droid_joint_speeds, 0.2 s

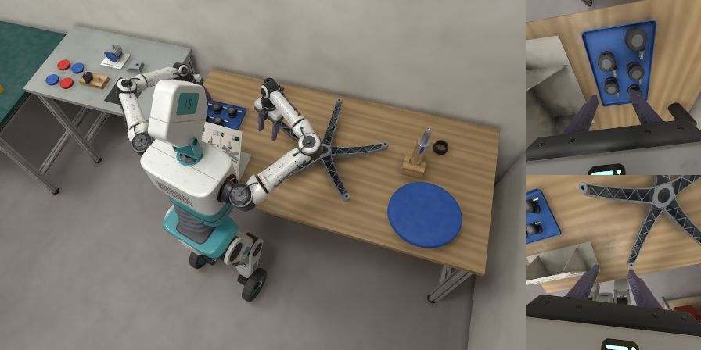R joints 104 28 -92 92 112 -96 76, 429 -97 314, -16 5 -99, -19 -98 -2, 70. L joints 100 58 -121 77 -59 62 -71, 522 354 146, 7 -34 -94, 98 21 -1, 74. Torso joints 365. Base. Camera -418 -763 1806, 38 33 -87, 53 -84 -9

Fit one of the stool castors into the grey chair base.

[-0.28, 0.32, -0.19, 0.17, -0.12, 0.26, -0.04, 0.46, -0.17, -0.06, 0.00, -0.01, -0.01, -0.17, 0.00, 0.42, -0.001, 0.000, 0.000, 0.00]
